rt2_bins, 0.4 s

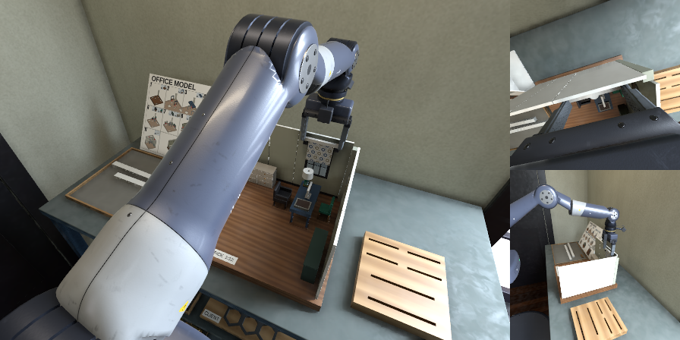R 712 -100 241, 0 0 -100, -4 -100 0, 94. Base. Camera 62 -156 660, 71 28 -65, 37 -93 1

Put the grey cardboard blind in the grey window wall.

0 132 128 126 127 130 130 45 128 128 128
